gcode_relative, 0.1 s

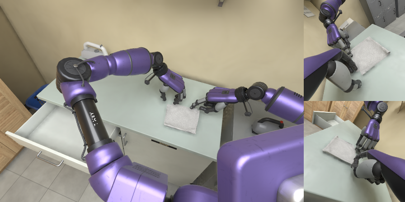R 779 123 909, 1 6 -100, 17 98 6, 0, tips 57 137 165, 51 194 211, 10 71 112, -17 65 103, -38 65 95. L 772 394 928, 6 4 -100, -11 99 3, 50, tips 26 -44 218, 37 -120 219, 7 -121 219, -22 -121 213, -48 -125 191. Camera 6 308 1807, 62 18 -77, 34 -94 6

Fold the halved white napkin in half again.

T1 G91 G1 X0.3 Y-2.6 Z0.5
T2 G91 G1 X0.0 Y0.0 Z0.0 A0.0 B0.0 C0.0 S50.7
